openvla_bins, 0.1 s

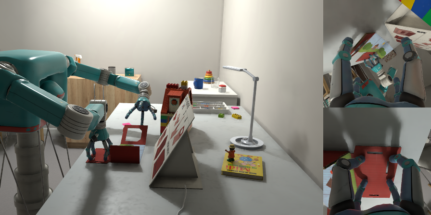R -271 208 1347, -2 97 23, -69 -18 70, 72, tips 0 -43 123, 44 0 123, 0 42 123, -42 0 123. L -106 51 1581, -6 71 -70, 100 4 -6, 126, tips 0 73 123, 73 0 123, 0 -73 123, -73 0 123. Base. Camera 538, 2 -97 -23

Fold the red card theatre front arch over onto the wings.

128 128 128 128 128 128 146 128 128 128 128 128 128 128 128 128 128 128 128 128 125 125 130 128 128 255 128 128 128 128 128 128 128 128 128 128 128 128 128 128 128
